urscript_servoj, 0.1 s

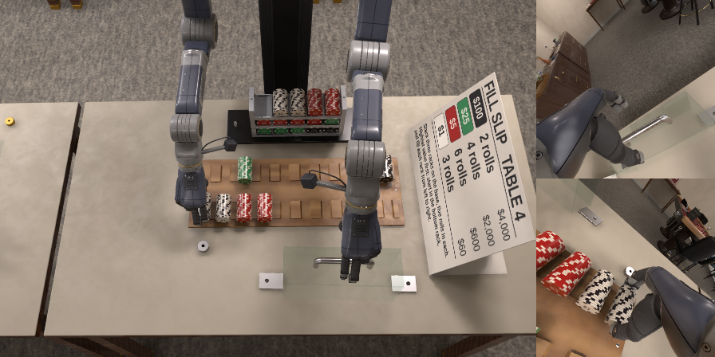R joints 15 11 -13 77 5 -51 -4, 534 -219 36, 0 0 -100, 100 1 0, 61, tips 15 8 125, 24 83 125, 7 83 125, -10 41 59, -21 41 53. L joints -7 59 0 45 -4 -67 7, 726 123 243, 0 0 -100, -100 2 0, 82, tips 15 2 124, 23 -95 125, 7 -95 125, -10 -40 65, -21 -39 59. Torso joints 754. Base. Camera 1061 -5 1303, -43 -3 -90, -1 100 -3
servoj([0.2664, 0.1977, -0.2354, 1.3426, 0.0868, -0.8885, -0.0660]) # right
rq_move(94) # right
set_thumb([0.015, 0.008, 0.125]) # right
set_index([0.024, 0.083, 0.125]) # right
set_middle([0.007, 0.083, 0.125]) # right
set_ring([-0.010, 0.041, 0.059]) # right
set_little([-0.021, 0.041, 0.053]) # right
servoj([-0.1271, 1.0295, -0.0037, 0.7780, -0.0672, -1.1646, 0.1193]) # left
rq_move(38) # left
set_thumb([0.015, 0.002, 0.124]) # left
set_index([0.023, -0.095, 0.125]) # left
set_middle([0.007, -0.095, 0.125]) # left
set_ring([-0.010, -0.040, 0.065]) # left
set_little([-0.021, -0.039, 0.059]) # left
set_torso([0.754])
set_base([0.000, 0.000, 0.0000])

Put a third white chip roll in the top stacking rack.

servoj([0.2669, 0.2002, -0.2324, 1.4091, 0.0847, -0.9563, -0.0632]) # right
rq_move(133) # right
set_thumb([0.016, 0.032, 0.122]) # right
set_index([0.023, 0.073, 0.124]) # right
set_middle([0.006, 0.070, 0.122]) # right
set_ring([-0.010, 0.041, 0.058]) # right
set_little([-0.021, 0.041, 0.052]) # right
servoj([-0.1271, 1.0284, -0.0037, 0.7800, -0.0672, -1.1653, 0.1193]) # left
set_thumb([0.015, 0.001, 0.124]) # left
set_middle([0.006, -0.095, 0.125]) # left
